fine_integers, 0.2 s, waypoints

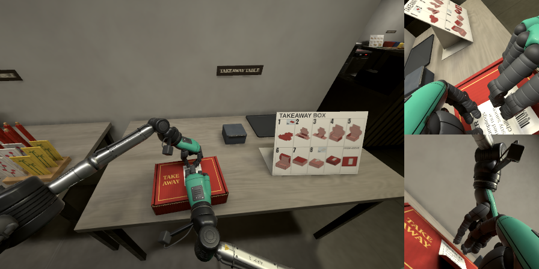R 426 -4 902, 72 -4 -69, 68 16 71, 33, tips 15 21 125, 24 69 125, 7 69 125, -10 40 66, -22 39 60. L 503 0 897, -6 3 -100, -19 98 4, 12, tips 15 -34 125, 24 -60 126, 6 -60 125, -10 -40 66, -21 -39 59. Base. Head -5 35. Camera 119 -7 1366, 77 -7 -63, -9 -100 1
42558,-416,90194,15855,18356,6424,3289,1487,2130,12470,2395,6945,12523,680,6893,12504,-966,4023,6593,-2158,3887,5973,50280,11,89712,2924,-30707,-474,1174,1516,-3359,12474,2392,-6039,12588,647,-6026,12525,-979,-4018,6610,-2109,-3896,5920,0,0,0,-858,6120

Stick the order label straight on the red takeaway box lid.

42560,-428,90212,15843,18350,6426,3298,1434,2157,12491,2393,6950,12521,678,6899,12500,-965,4015,6513,-2147,3888,5983,50275,-14,89741,2924,-30710,-471,1190,1544,-3341,12451,2400,-6105,12602,669,-6096,12591,-999,-3981,6602,-2094,-3896,5923,8,-1,0,-856,6120
